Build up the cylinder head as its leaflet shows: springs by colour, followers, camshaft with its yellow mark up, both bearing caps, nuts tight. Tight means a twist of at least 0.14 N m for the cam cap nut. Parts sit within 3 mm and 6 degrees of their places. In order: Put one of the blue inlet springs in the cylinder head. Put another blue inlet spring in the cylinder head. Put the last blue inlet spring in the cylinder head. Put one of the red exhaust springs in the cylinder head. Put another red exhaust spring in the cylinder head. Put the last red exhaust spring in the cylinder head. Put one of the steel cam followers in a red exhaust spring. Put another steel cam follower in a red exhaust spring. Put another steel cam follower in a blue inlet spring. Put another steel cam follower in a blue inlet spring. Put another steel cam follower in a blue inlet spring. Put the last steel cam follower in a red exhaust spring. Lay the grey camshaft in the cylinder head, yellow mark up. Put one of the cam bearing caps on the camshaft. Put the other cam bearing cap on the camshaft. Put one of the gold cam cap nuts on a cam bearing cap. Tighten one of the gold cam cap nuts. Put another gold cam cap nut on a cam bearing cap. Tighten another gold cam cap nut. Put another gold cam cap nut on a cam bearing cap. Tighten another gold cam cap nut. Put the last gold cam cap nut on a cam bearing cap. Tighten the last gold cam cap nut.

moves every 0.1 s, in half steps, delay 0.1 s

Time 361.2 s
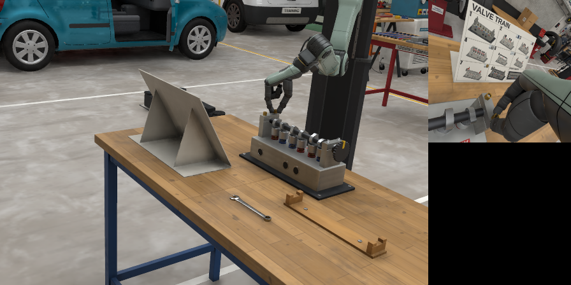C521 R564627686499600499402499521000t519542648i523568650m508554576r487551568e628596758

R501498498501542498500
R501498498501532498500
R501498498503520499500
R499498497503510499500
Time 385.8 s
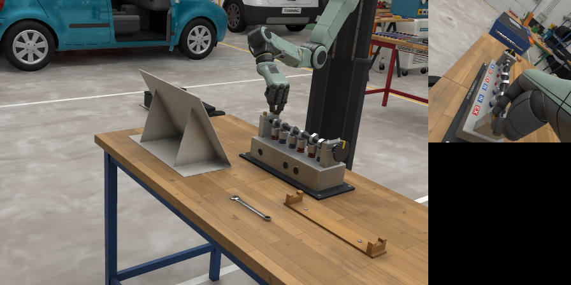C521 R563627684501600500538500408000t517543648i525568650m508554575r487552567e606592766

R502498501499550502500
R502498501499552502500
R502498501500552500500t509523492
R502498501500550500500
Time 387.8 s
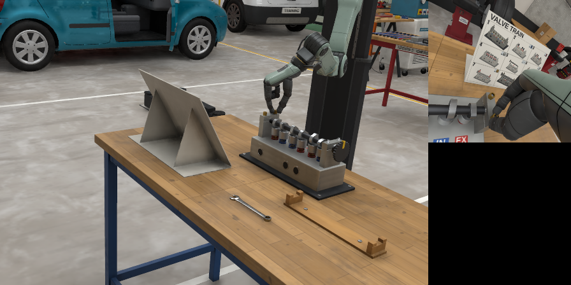C521 R563627686500600499400500500000t522542649i525568650m508554575r487552567e629600764

R501498496503552499500
R501498496503550499500
R499498496503544499500
R499498496503538499500
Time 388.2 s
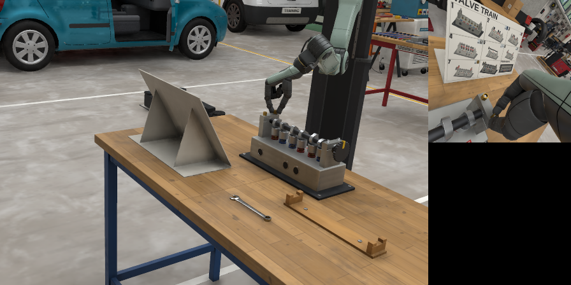C521 R564627686499600499407500537000t522542649i525568650m508554575r487552567e627594755

R499498497502530501500
R499498497500518500500
R499498497501508498500
hold
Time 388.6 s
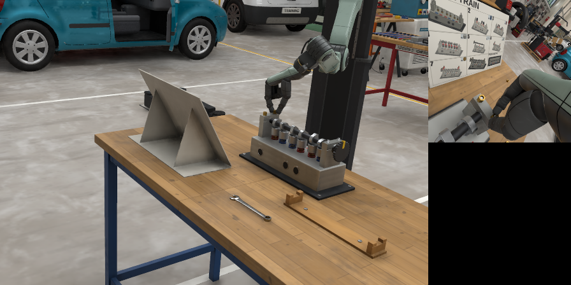C521 R564627686499600499416499554000t523542649i525568650m508554575r487552567e626590750

hold
Rt504514496i500488496
Rt500501500i500499500
Rt500499500i500501500
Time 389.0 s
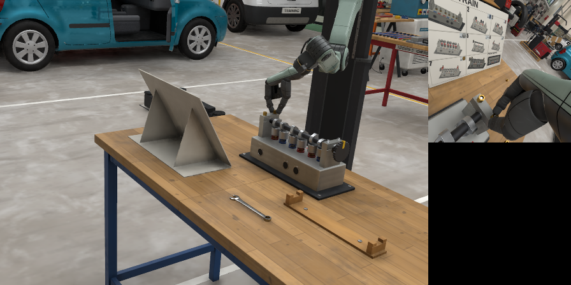C521 R564627686499600500416500555001t523542649i524568651m508554575r487552567e625590749

R499498497
Rt501500499i500500499
Rt501500500i501501500
Rt501496500i501504500
Rt499492500i498509500m500499506r500498505
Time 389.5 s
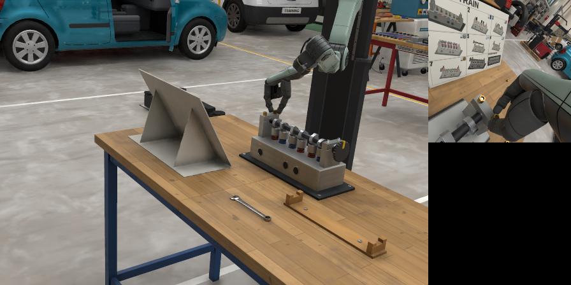C521 R564627686500600500416500555004t523540649i525570650m508554575r487552567e625590749

Rt498494500i497507500m500497509r500499506
Rt497498500i496504500m500499510r500499506
Rm500500507r500499506
Rm500500503r500499505
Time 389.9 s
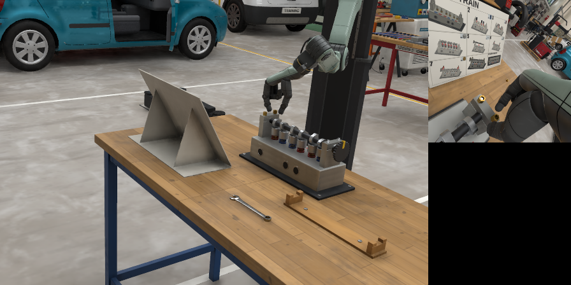C521 R564627686500600500416500554013t521533649i522578651m508552584r487550573e625590749

Rm500500503r500499504
Rr500499503
hold
hold
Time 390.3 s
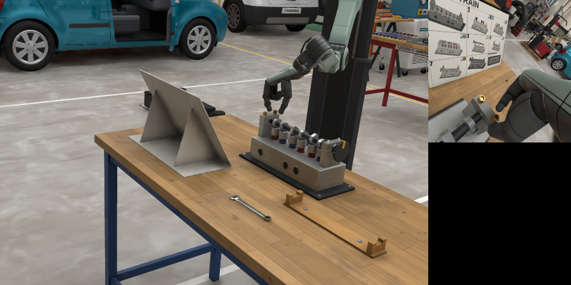C521 R564627686500600500416500554012t520534649i521578650m508552589r487548579e625590749

R500500500500486500500
R500500500500470500500
R500500500500454500500
R500500500500442500500
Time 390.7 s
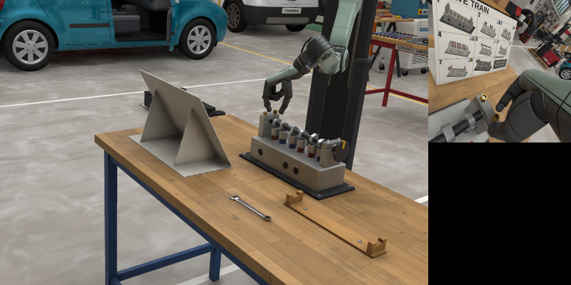C521 R564627685500600500409500541012t520534649i521578650m508552589r487548580e626592752

R499500502500430500500
R500500500498422499500
R500500500497422501500
R497500501497424501500
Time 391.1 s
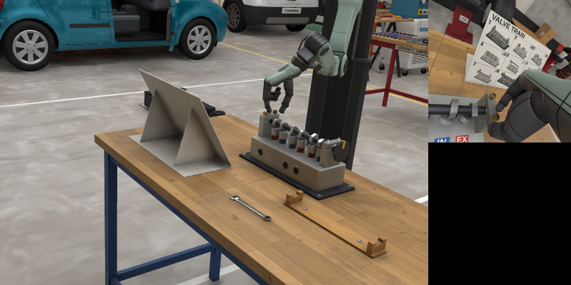C521 R564627685500600500401500487012t520534649i521578650m508552589r487548580e629599763

R498500499498424499500
R500502500498428499500
R500502500498430499500
R500502500498430499500
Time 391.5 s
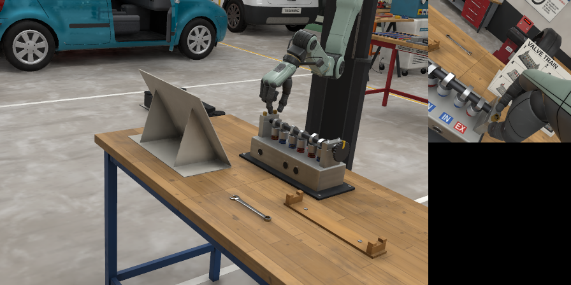C521 R563627685500600500423500436012t520534649i521578650m508552589r487548580e628603773

R500502500498430499500
R499502497499430497500
R499500497501430498500
R500500500501426498500
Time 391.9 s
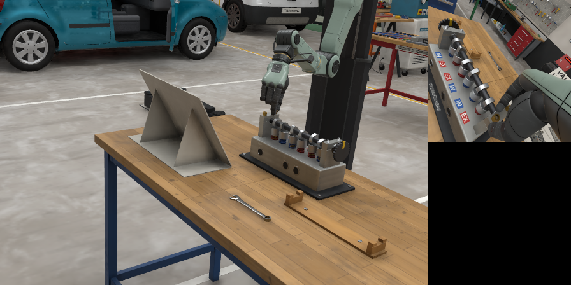C521 R563627685499600500467500406012t520534649i521578650m508552589r487548580e623602775

R500500500499424497500
R500500500499422497500
R500500500501420498500
R499500497501418498500
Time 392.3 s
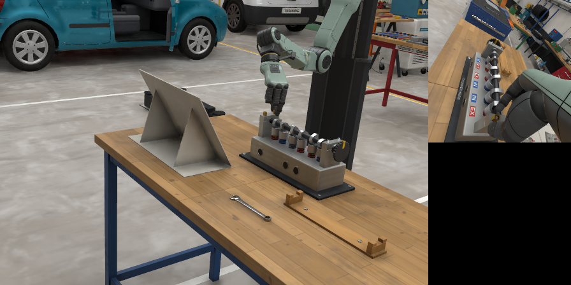C521 R563627684499600500524500403012t520534649i521578650m508552589r487548580e613597771

R501498498501420496500
R500498500501426496500
R502498501501432498500
R502498501501446498500
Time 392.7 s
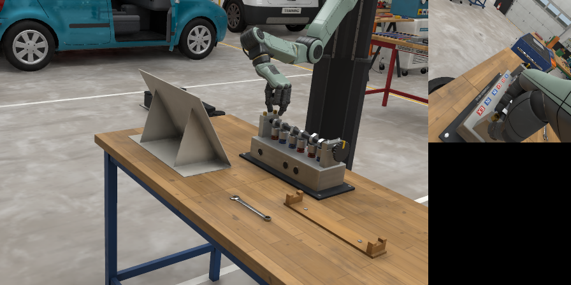C521 R563628684500600499574499433012t520534649i521578650m508552589r487548580e601586761

R502498501502462501500
R502498501502480501500
hold
hold
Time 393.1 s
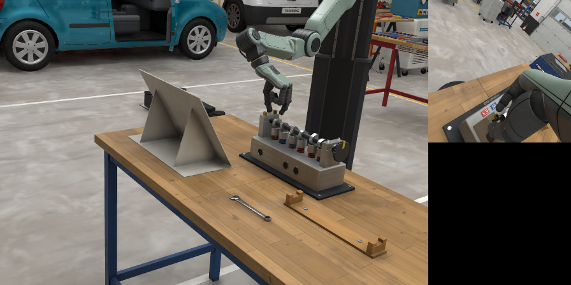C521 R564627684500600500588500453012t520534649i521578650m508552589r487548580e596578754

hold
R498498499t500505500i500496500
Rt499507500i500494500
Ri500493500
Rt500506500i501493500
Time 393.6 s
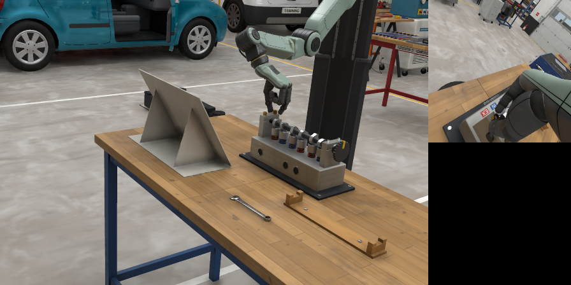C521 R564627684500600500588500452005t519539649i521574651m508552589r487548580e596578754

Rt500501500i501493500
Rt500501499i501493499
R500500500500508500500t501507498i501495498r500500499
R498500499500520500500t501513496i501490496m500500497r500500497
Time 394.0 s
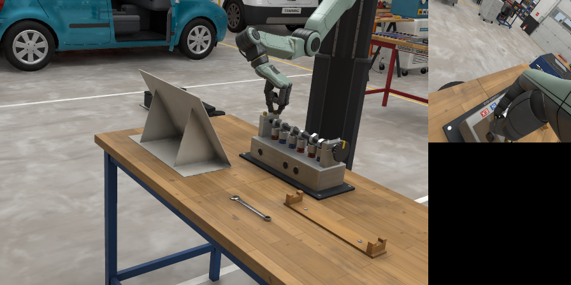C521 R564627684500600500588500452001t519540649i522569651m508552589r487548580e596578754

R497500501500532500500t502519494i503485494m500500496r500500496
R499498502500540500500i503484494m500500496r500500496
R500498500500546500500m500500496r500500496
R500500500500552500500m500500496r500500497
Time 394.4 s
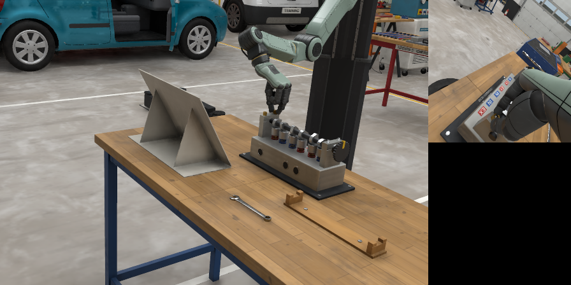C521 R563627684501600501572500431000t518542649i522568650m508552585r487548575e599583759

R500498500497554501500m500500496r500500497
R499498502497554501500m500500496r500501497
R499498502500552500500
R499498502500552500500t504517495m500500497r500501497
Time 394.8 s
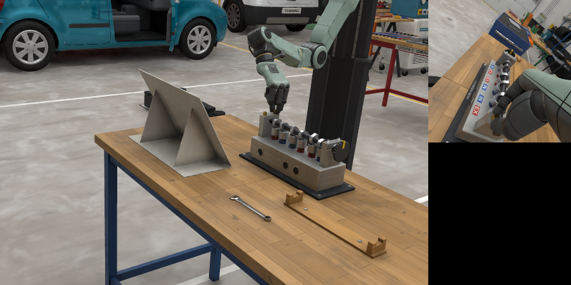C521 R563627684501600500538499408000t518542649i522568650m508552580r487549571e606592766

R499498502499554502500
R500498500499554502500m500501498r500501498
R500498500500554500500
R500498500500552500500t504517495m500501498r500502499
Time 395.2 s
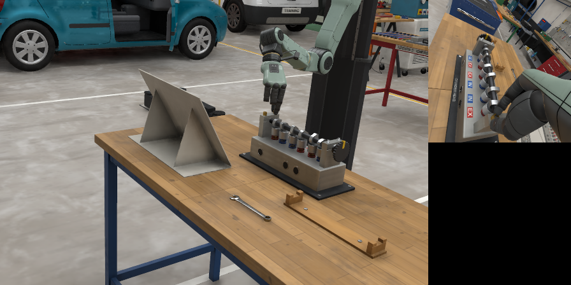C521 R563627685501600500498500400000t518542649i522568650m508553577r487550568e615599772

R500498500499552502500
R500498500499554502500
R500498500500554500500
R500498500502554501500
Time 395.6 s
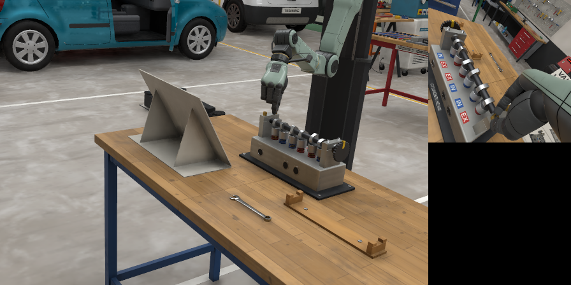C521 R563627685501600499458499409000t519542649i522568650m508554575r487552568e622602775

R500498500502554501500
R500498500500552500500
R500498500499552502500
R501498498501554503500
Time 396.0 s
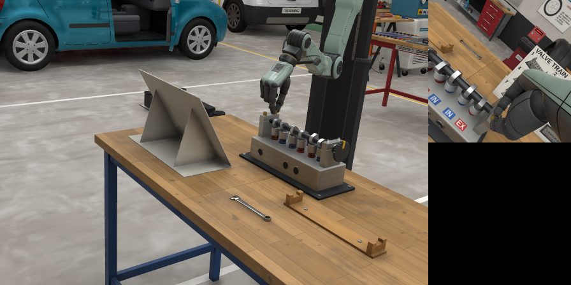C521 R563627685501600499425500434000t519542649i522568650m508554575r487552568e627603775

R501498498502554501500
R501498498503554499500t505517495i502486495
R500498500502554501500
R500496500502554501500
